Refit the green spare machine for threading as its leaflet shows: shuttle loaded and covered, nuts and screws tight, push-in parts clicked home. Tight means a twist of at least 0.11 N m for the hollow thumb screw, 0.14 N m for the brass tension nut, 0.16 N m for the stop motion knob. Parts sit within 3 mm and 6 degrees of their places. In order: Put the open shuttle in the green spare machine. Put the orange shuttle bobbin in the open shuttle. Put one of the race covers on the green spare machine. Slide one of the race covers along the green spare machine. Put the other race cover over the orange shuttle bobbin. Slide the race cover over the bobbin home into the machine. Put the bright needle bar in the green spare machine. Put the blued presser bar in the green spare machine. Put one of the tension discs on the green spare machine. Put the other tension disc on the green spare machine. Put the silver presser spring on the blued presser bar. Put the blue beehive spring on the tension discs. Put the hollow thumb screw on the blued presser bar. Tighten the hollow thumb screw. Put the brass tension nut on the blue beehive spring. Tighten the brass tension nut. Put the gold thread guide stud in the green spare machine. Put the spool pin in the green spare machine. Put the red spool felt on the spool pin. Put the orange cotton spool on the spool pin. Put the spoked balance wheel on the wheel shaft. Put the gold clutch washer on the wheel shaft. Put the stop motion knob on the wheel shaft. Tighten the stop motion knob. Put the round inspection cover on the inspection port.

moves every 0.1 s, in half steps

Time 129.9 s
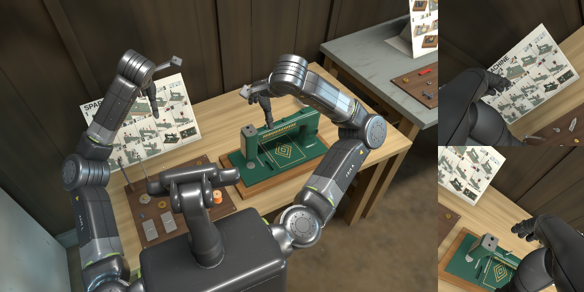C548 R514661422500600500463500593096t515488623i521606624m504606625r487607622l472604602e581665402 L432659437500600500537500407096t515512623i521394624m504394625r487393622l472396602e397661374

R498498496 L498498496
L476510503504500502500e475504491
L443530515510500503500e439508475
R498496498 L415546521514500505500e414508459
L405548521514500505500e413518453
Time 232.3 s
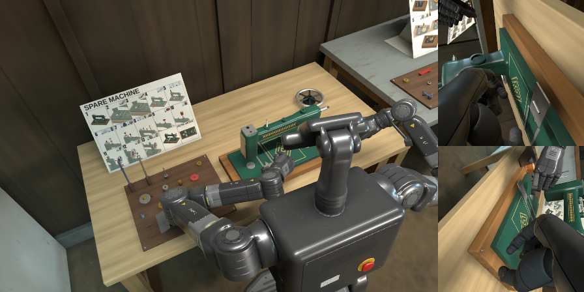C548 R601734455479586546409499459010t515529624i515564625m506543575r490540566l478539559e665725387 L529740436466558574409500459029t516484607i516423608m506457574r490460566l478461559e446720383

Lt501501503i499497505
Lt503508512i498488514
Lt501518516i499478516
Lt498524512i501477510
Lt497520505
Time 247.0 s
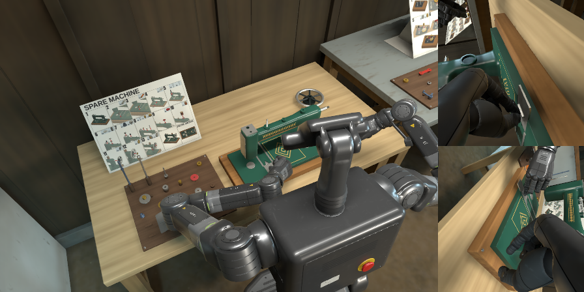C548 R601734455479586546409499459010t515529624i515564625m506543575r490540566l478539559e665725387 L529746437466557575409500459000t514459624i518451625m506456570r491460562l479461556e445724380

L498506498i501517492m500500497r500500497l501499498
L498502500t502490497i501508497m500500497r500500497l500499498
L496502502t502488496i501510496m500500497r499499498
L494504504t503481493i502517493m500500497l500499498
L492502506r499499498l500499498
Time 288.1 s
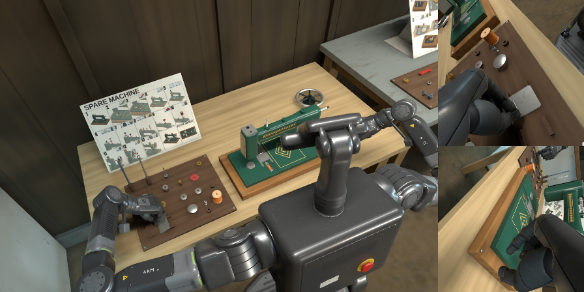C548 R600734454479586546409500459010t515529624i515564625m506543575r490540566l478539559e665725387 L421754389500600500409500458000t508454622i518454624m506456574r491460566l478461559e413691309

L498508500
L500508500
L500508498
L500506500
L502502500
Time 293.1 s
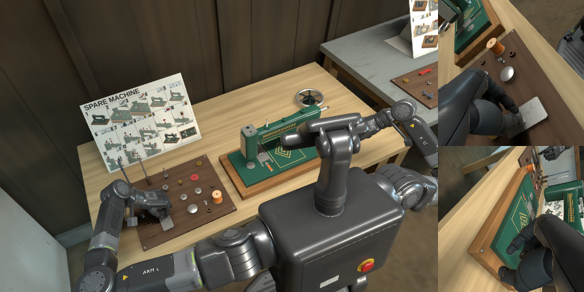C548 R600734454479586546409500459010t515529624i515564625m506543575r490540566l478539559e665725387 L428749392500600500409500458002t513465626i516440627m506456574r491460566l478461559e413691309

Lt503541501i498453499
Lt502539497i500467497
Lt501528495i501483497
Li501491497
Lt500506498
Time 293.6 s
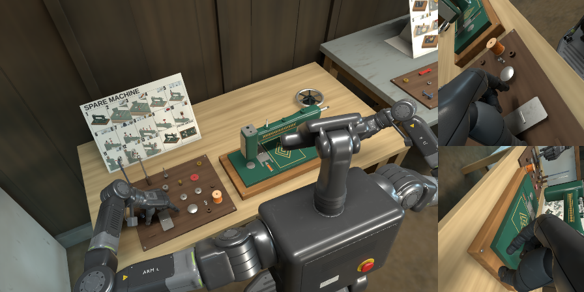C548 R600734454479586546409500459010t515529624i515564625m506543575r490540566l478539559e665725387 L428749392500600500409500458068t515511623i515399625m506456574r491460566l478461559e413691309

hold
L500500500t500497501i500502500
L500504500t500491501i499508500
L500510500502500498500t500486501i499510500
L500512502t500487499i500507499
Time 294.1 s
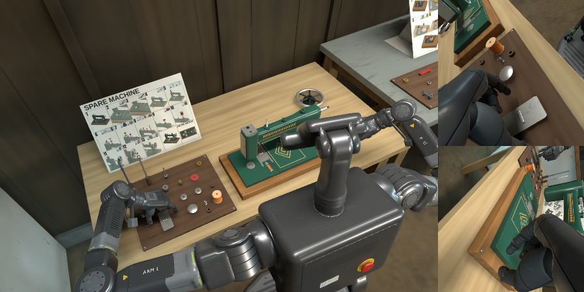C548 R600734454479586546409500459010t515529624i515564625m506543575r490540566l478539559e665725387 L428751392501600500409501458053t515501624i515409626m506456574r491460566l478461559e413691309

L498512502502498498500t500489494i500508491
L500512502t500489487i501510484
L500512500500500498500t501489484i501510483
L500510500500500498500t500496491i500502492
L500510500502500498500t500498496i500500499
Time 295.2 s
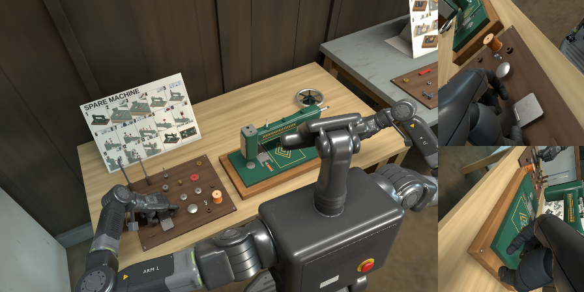C548 R600734454479586546409500459010t515529624i515564625m506543575r490540566l478539559e665725387 L428754392503600502410503457026t516482608i516425608m506456572r490460565l479461558e413692310

Lm500500502r500500501
Lt500501499
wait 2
L500500500
L502504500
L502508500
L504510500
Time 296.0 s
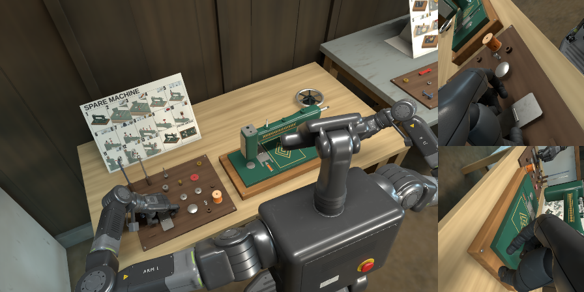C548 R600734454479586546409500459010t515529624i515564625m506543575r490540566l478539559e665725387 L428755392503600501410503457029t516484607i516422607m506456574r490460566l478461560e413692310

L502510500
L502510500
L500508500
L500508500
L500508500
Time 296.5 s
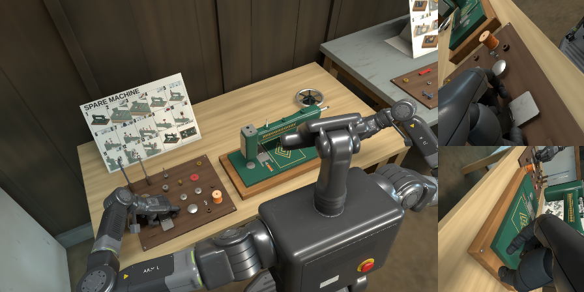C548 R600734454479586546409500459010t515529624i515564625m506543575r490540566l478539559e665725387 L428758392503600502410503457029t516484607i516422607m506456574r490460566l478461560e414693310

L500508500
L500508500
hold
hold
hold
Lt501495499i500505500
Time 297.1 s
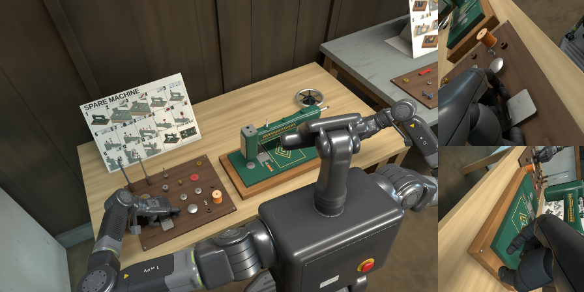C548 R600734454479586546409500459010t515529624i515564625m506543575r490540566l478539559e665725387 L428760392503600501410503457029t516484607i516422607m506456574r490460566l478461560e414694310

Lt501490499i501510500
Lt500498500i500502500l501500499
Li500501500l501500500
L500500500t500502500i500502499
Lt500498499i501505499m500500497r500500498l500500498
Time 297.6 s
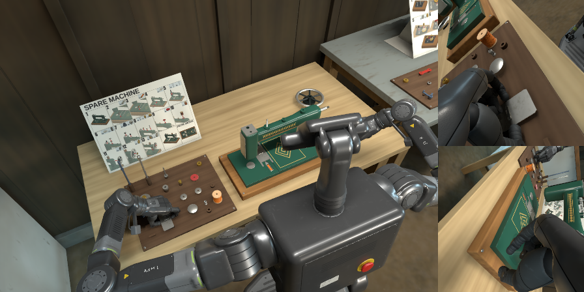C548 R600734454479586546409500459010t515529624i515564625m506543575r490540566l478539559e665725387 L428760392503600502410503457023t516480607i517428607m506456574r490460566l479461560e414694310

Lr500500497
Lt500497499i500504499m500500497l500500497
Lm500500497r500500497l501500497
Lt501497500i501505499m500500497r500500497
Lm500500497l501499498
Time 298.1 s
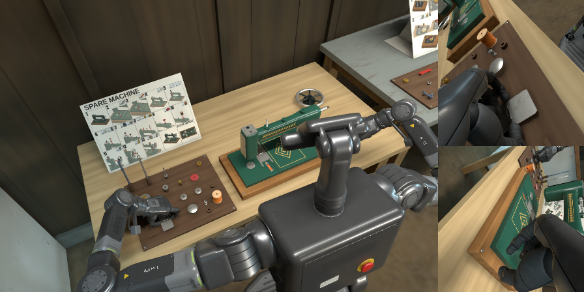C548 R600734454479586546409500459010t515529624i515564625m506543575r490540566l478539559e665725387 L428760392503600502410503457021t516479606i517429607m506456570r490460562l479461556e414694310

Lm500500497r500500497l500500498
hold
Lm500500497r500499498l500499498
hold
hold
L500498500t499497499m500499499r499499499l500499499
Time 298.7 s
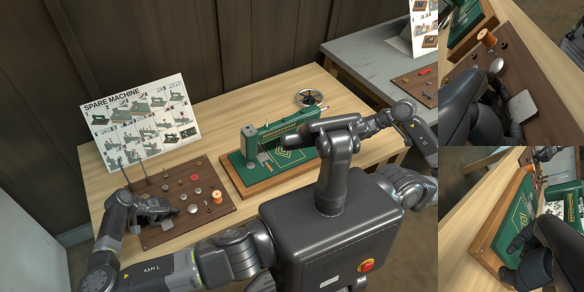C548 R600734454479586546409500459010t515529624i515564625m506543575r490540566l478539559e665725387 L428759392503600502410503457020t517479607i517430608m506456565r490459558l479459553e414694310

L500496500
L500494500
L500492500
L500488500
L500486500
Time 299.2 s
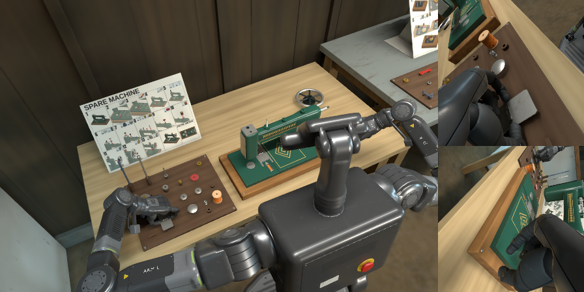C548 R600734454479586546409500459010t515529624i515564625m506543575r490540566l478539559e665725387 L428758392503600501410503457021t516478607i517430608m506455564r490458558l478458552e414693310

L500484502
L500484502
hold
hold
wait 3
L504492502
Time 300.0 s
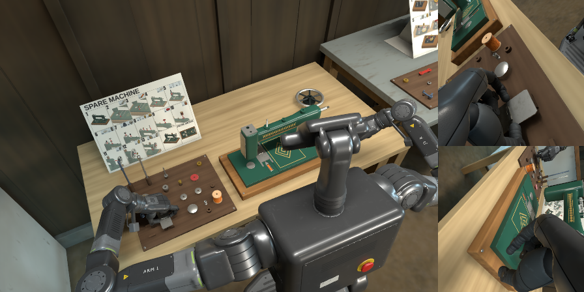C548 R600734454479586546409500459010t515529624i515564625m506543575r490540566l478539559e665725387 L428756392503600502410503457021t516478607i517430608m506455564r490458558l478458552e414692310

L508486502
L510482503
L514484503
L524480507502500500500
L535474510
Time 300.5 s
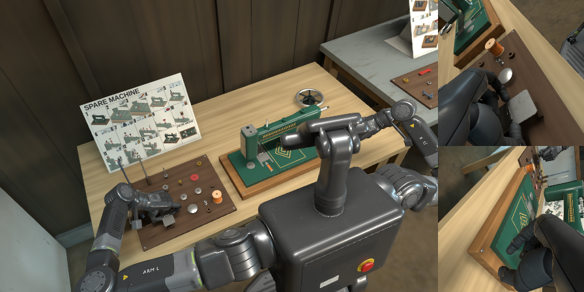C548 R600734454479586546409500459010t515529624i515564625m506543575r490540566l478539559e665725387 L431753393503600502410503457021t516478607i517430608m506455564r490458558l478458552e413692309

L541470512504500502500
L541470512504500502500
L539468512504502502500
L541468512504502502500
L549478515504500502500
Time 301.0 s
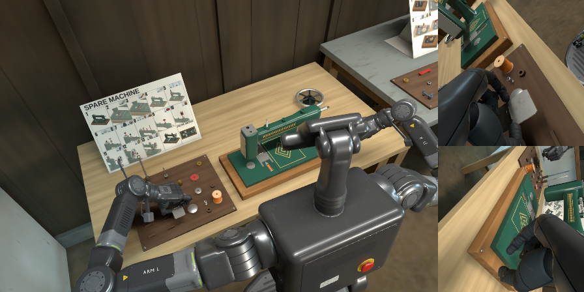C548 R600734454479586546409500459010t515529624i515564625m506543575r490540566l478539559e665725387 L442744396501600505409503458021t516478607i517430608m506455564r490458558l478458552e413691310

L557490521504500502500
L561496523504500500500e497510524
L561496521504500500500
L563496521504500502500
L565498520
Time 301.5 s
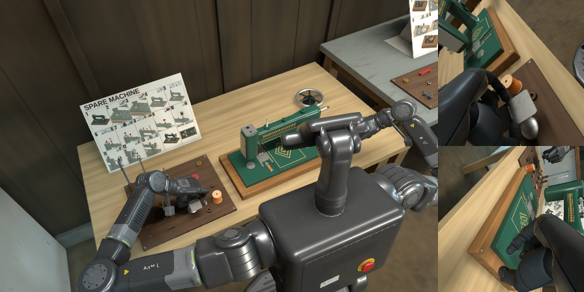C548 R600734454479586546409500459010t515529624i515564625m506543575r490540566l478539559e665725387 L457743402500600509409503458021t516478607i517430608m506455564r490458558l478458552e413694316

L563496523504500502500
L561494523
L563494525504502500500
L563494525504502502500
L563496523504500502500
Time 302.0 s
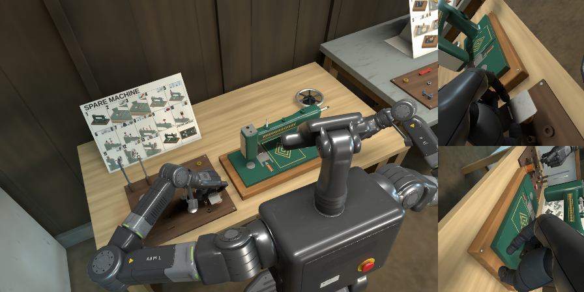C548 R600734455479586546409500459010t515529624i515564625m506543575r490540566l478539559e665725387 L474742408498599511409503459021t516478607i517430608m506455564r490458558l478458552e413701328

L563496521504500502500e505516554
L561496521504500500500
L561496523504500500500
L559494523504500502500
L559496523504500502500
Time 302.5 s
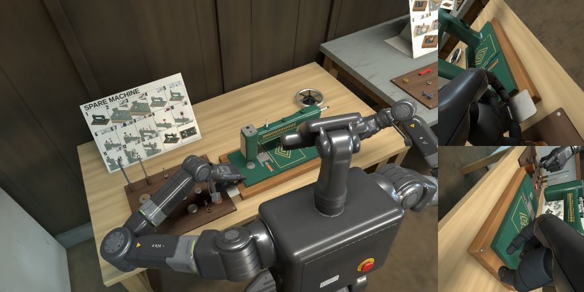C548 R600734455479586546409499459010t515529624i515564625m506543575r490540566l478539559e665725387 L490741414497599514409503459021t516478607i517430608m506455564r490458558l478458552e416706343

L555496521
L549498519
L545500520
L545502520
L547502517
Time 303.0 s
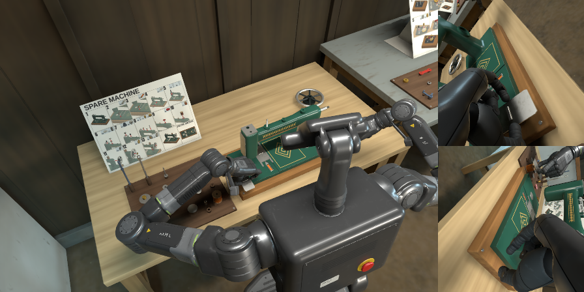C548 R601734455479586546409499459010t515529624i515564625m506543575r490540566l478539559e665725387 L503741420497599515409503459021t516478607i517430608m506455564r490458558l478458552e422710357

L545502518
L545502520
L545500520
L545500520
L545500520
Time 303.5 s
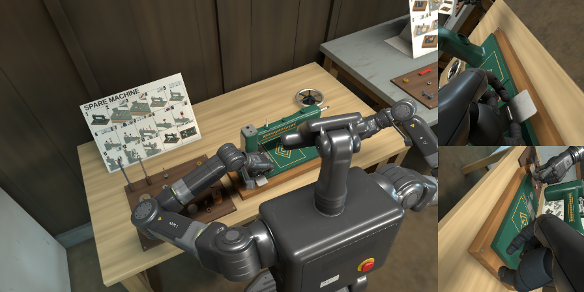C548 R601734455479586546409499459010t515529624i515564625m506543575r490540566l478539559e665725387 L515742425497599515409503459021t516478607i517430608m506455564r490458558l478458552e430714369

L545500522
L543500520
L533502518
L525506517
L519506517
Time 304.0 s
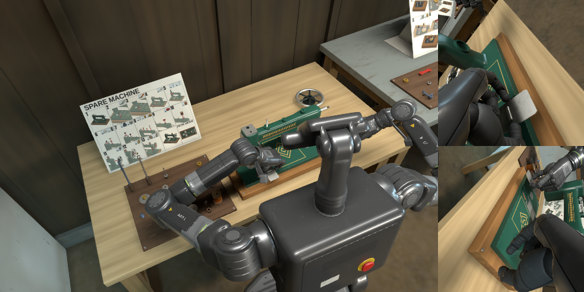C548 R601734455479586546409499459010t515529624i515564625m506543575r490540566l478539559e665725387 L525743431496599515409503459021t516478607i517430608m506455564r490458558l478458552e438715378

L519508515
L517508515
L517506513
L511502509
hold
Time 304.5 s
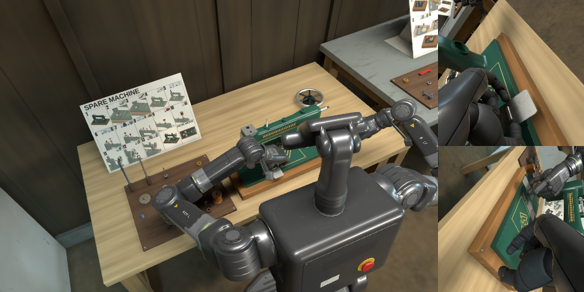C548 R601734455479586546409499459010t515529624i515564625m506543575r490540566l478539559e665725387 L530745435497599515409503459021t516478607i517430608m506455564r490458558l478458552e442717382

hold
hold
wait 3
L498498496
L496498496
hold
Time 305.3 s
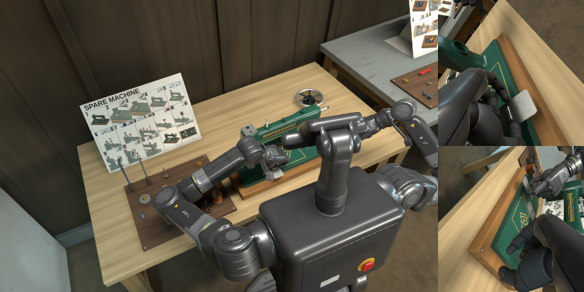C548 R601734455479586546409499459010t515529624i515564625m506543575r490540566l478539559e665725387 L530746434497599515409503459021t516478607i517430608m506455564r490458558l478458552e442717382

hold
hold
L500500498
L500506498
L500510500
L498510500
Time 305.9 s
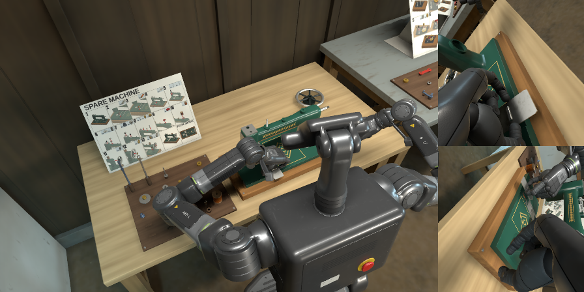C548 R601734455479586546409499459010t515529624i515564625m506543575r490540566l478539559e665725387 L530747435497599515409503459021t516478607i517430608m506455564r490458558l478458552e442717381

L498508500
L498510500
L498506500
L498502500
hold
hold
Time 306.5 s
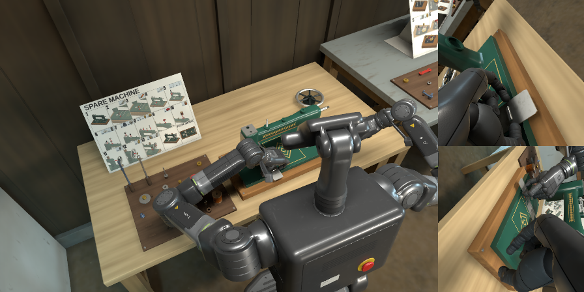C548 R601734455479586546409499459010t515529624i515564625m506543575r490540566l478539559e665725387 L529749435497599515409503459021t516478607i517430608m506455564r490458558l478458552e442718381

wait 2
L500498498
L500500498500502500500e500492504
L500502498500504500500
hold
L500500498
L500500498
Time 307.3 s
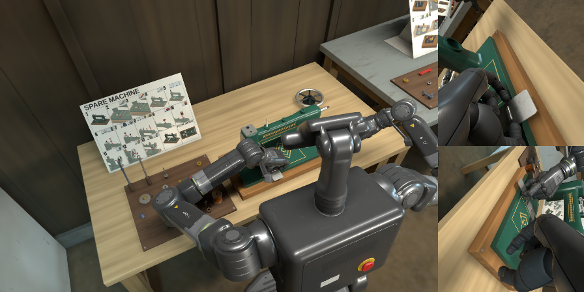C548 R601734455479586546409499459010t515529624i515564625m506543575r490540566l478539559e665725387 L530750435497599515408503461021t516478607i517430608m506455564r490458558l478458552e442718381

hold
L498500498
L498500498
L498502498
hold
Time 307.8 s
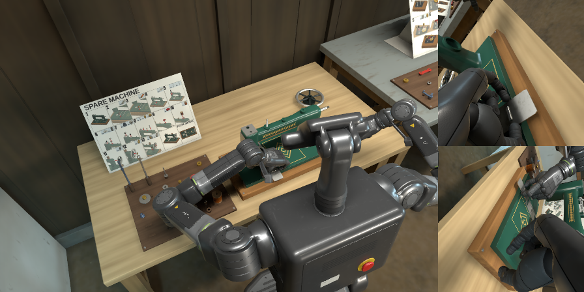C548 R601734455479586546409499459010t515529624i515564625m506543575r490540566l478539559e665725387 L530750435497599515408503461021t516478607i517430608m506455564r490458558l478458552e442718381

L498502500
hold
L498498498
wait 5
Lt500498499r500499500
Lt500499500i500502499
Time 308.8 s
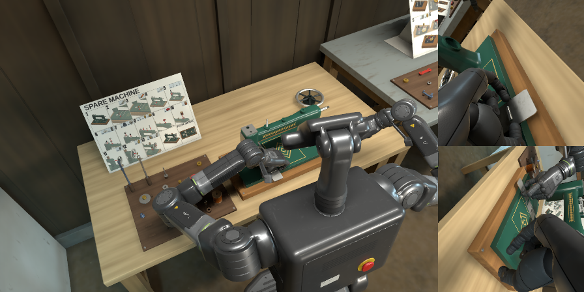C548 R601734455479586546409499459010t515529624i515564625m506543575r490540566l478539559e665725387 L529751435497599515408503461021t517478607i517430608m506455564r490458557l478458552e442718381

Lt500501500i500499500r500501500
L500498498r500501500
Lt500502500i500498500
Lt500503500i500497500
Lt499504500i500496500
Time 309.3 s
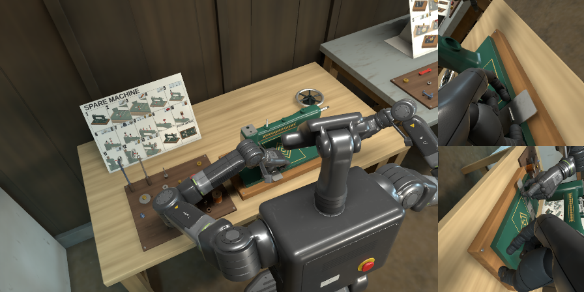C548 R601734455479586546409499459010t515529624i515564625m506543575r490540566l478539559e665725387 L530750435497599515408503461025t517481607i517427608m506455564r490459558l478458552e442718381

Lt499505501i499495500m500501505r500500502l500500502
Lm500500506l500501503
Lt500501500m500500506r500501506
Lt499501500m500500505l501503504
Lm500501504r500500504
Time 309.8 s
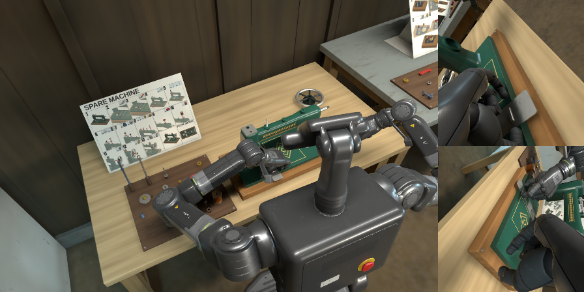C548 R601734455479586546409499459010t515529624i515564625m506543575r490540566l478539559e665725387 L530750435497599515408503461030t515484607i516423608m506456572r490460563l479461556e442718381

Lt500501500r500500502l501501503
Lt501500500m500500502r500500502l500500502
hold
L498496500l500500501
L500490500r500500501
L500482500
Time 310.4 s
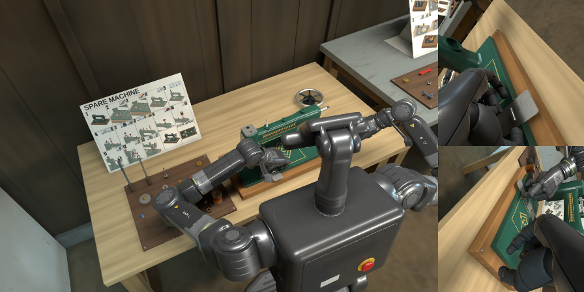C548 R601734455479586546409499459010t515529624i515564625m506543575r490540566l478539559e665725387 L530750435497599515408503461030t516484607i516423608m506456574r490460566l479461559e442718381

L500480498t500499500
L498486496
hold
hold
L500498500
hold
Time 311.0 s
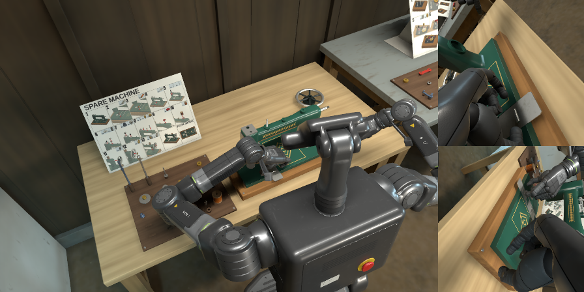C548 R601734455479586546409499459010t515529624i515564625m506543575r490540566l478539559e665725387 L530747435497599515408503461029t516483607i516423608m506456574r490460566l479461559e442717381

hold
L502492494510498507500
L503484490523498513500
L505480488527498515500
L505482490527496515500
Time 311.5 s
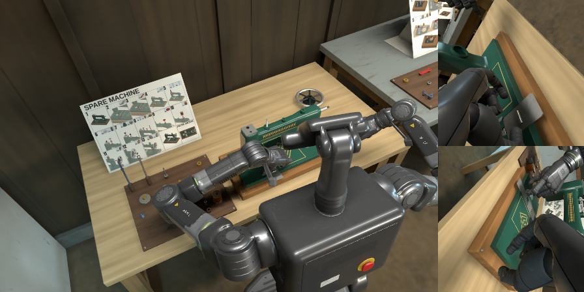C548 R601734455479586546409499459010t515529624i515564625m506543575r490540566l478539559e665725387 L530745434490596527408502460029t516483607i516423608m506456574r490460566l479461559e442716382

L505482490527496515500
L505484490527498515500
L504488494517498509500
L502494496506500504500
hold
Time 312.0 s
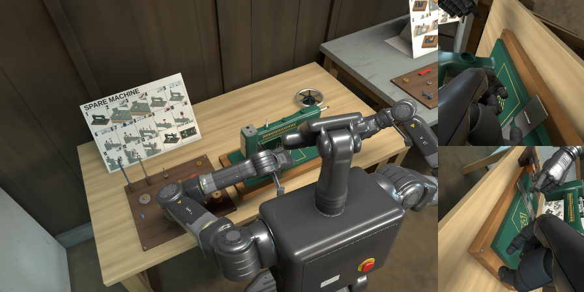C548 R601734455479586546409499459010t515529624i515564625m506543575r490540566l478539559e665725387 L531741433480588543409500458029t516483607i516423608m506456574r490460566l479461559e444716384

L498500498500500500500
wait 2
L498498500t501502503i499497505
Lt502509512i498488514
Lt501519516i499478516
Lt497524512i500477509
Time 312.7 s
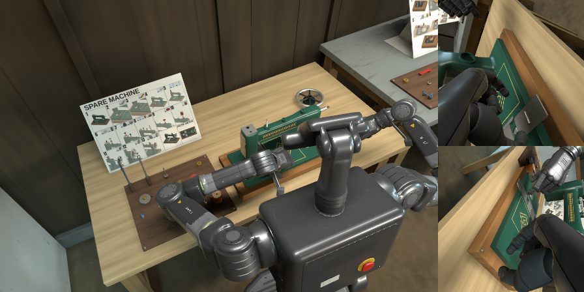C548 R601734455479586546409499459010t515529624i515564625m506543575r490540566l478539559e665725387 L531742433480588542409500458045t518492619i514409622m506456574r490460566l479461559e444716384

Lt498518505i501486502
Lt499510500i501494499
Lt500504499
hold
L500498498502500500500t500495501i500502501
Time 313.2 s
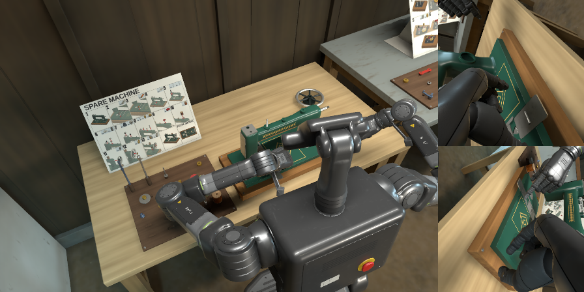C548 R601734455479586546409499459010t515529624i515564625m506543575r490540566l478539559e665725387 L531742433480588543409500458070t515512623i515397625m506456574r490460566l479461559e444716384

L500502496512500505500t500491501i500505501
L500504492525500511500
L501504490531500514500t500494500i500505500
L504504492531500514500t500495500i500505500
L502506494525500511500t500494500
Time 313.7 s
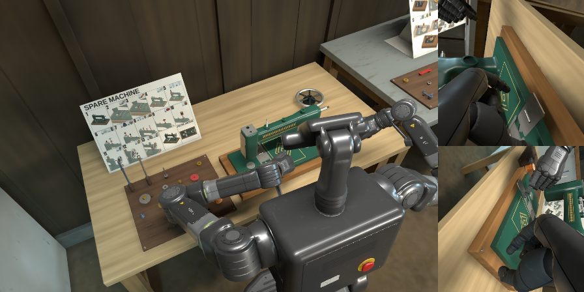C548 R601734455479586546409499459010t515529624i515564625m506543575r490540566l478539559e665725387 L531742433473576559409500458055t516501624i515404625m506456574r490460566l479461559e446719384

L500506494518500507500t500494500i500505500
L498508494514500507500t500494500i500505500
L500508494514500507500t499494500
L502506494514500507500t499495500i499505500
L502506496514500507500t500495500i500505500
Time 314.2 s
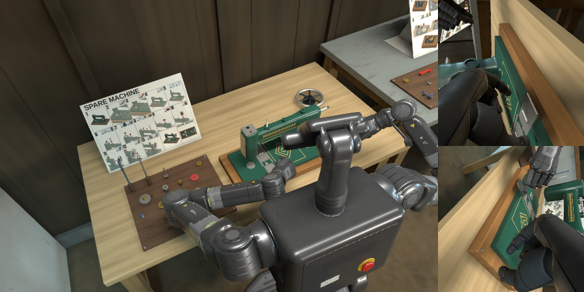C548 R601734455479586546409499459010t515529624i515564625m506543575r490540566l478539559e665725387 L531744432468565569409500458043t515492624i515411625m506456574r490460566l479461559e447723382

L500506498514500507500t500496500
L498508496512500505500t500496500i500504500
L498504496508500504500t500496500i500505500
L498500498i500505500
Lt500497500i500505500
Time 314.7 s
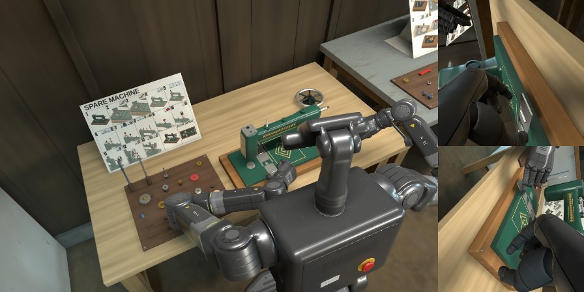C548 R601734455479586546409499459010t515529624i515564625m506543575r490540566l478539559e665725387 L531745431465557574409500458035t515487624i515418625m506456574r490460566l479461559e448725381

Lt500497500i500505500
Lt500497500i500505500
Lt500496500i500505500
Lt500496500i500505500
Lt500496500i500505500
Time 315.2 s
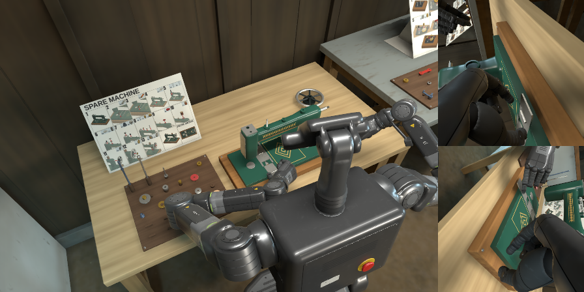C548 R601734455479586546409499459010t515529624i515564625m506543575r490540566l478539559e665725387 L532745431465557574409500458025t515482624i515426626m506456574r490460566l479461559e448725381

Lt500496500i500505500
Lt500496500i500505500
Lt500496500i500505500
Lt500496500i500505500
Lt500496500i500506500
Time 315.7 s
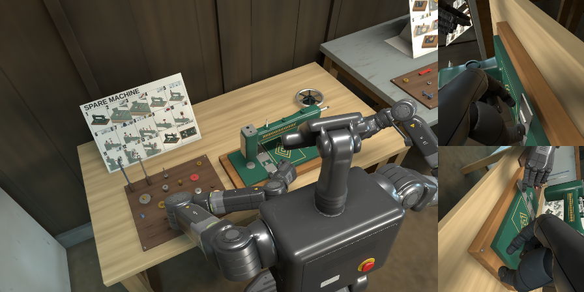C548 R601734455479586546409499459010t515529624i515564625m506543575r490540566l478539559e665725387 L532745431465557574409500458016t515476624i515433626m506456574r490460566l479461559e448725381

Lt500496500i500506500
Lt500496500i500506500
Lt500496500i501506500
Lt500495500i501505500
Lt500495500
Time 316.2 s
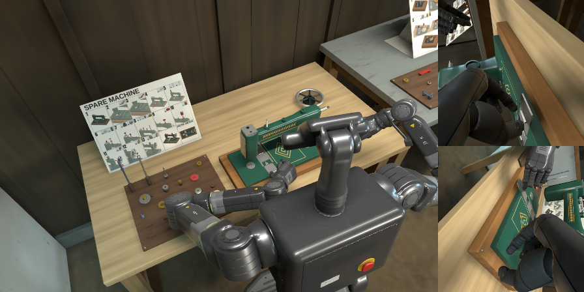C548 R601734455479586546409499459010t515529624i515564625m506543575r490540566l478539559e665725387 L532745431465557574409500458006t515470624i516442626m506456574r490460566l479461559e448725381

Lt500495500i500502500
Lt500495500
Lt500495500
L498502500t500496499i500505498m500500499r500500499
L498504502t500498500i500500499m499500500r500500499
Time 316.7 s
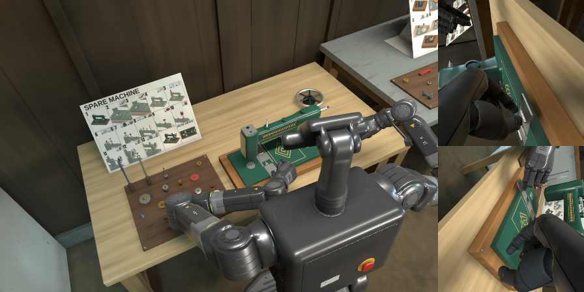C548 R601734455479586546409499459010t515529624i515564625m506543575r490540566l478539559e665725387 L532745432465557574409500458000t515463624i516445626m506456574r490460566l479461559e448725381

L498506502i500499500m499500500r501500500e498496502
L498506502m500500501r500500501
L496504504
L496502504m501500500
L496500504
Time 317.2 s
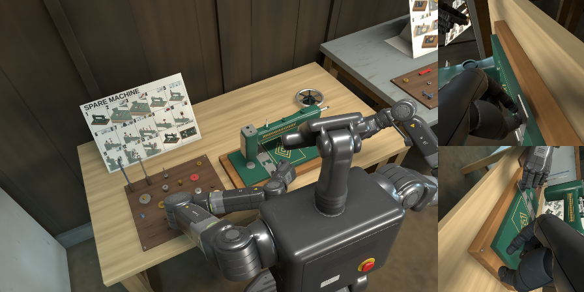C548 R601734455479586546409499459010t515529624i515564625m506543575r490540566l478539559e665725387 L531747433465557574409500458000t515462624i516444625m506456575r490460566l479461559e448724381

L496500504
L496500504
L496500504
L496500504
L496500506
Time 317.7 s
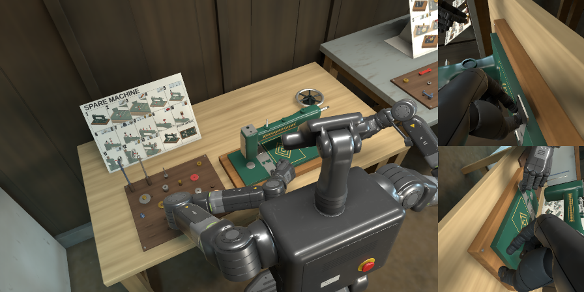C548 R601734455479586546409499459010t515529624i515564625m506543575r490540566l478539559e665725387 L531747434465557574409500458000t515462624i516444625m507456574r490460566l479461559e447724381

L494500506
L494500506t499500500
L494500506
L496500504
L496500504
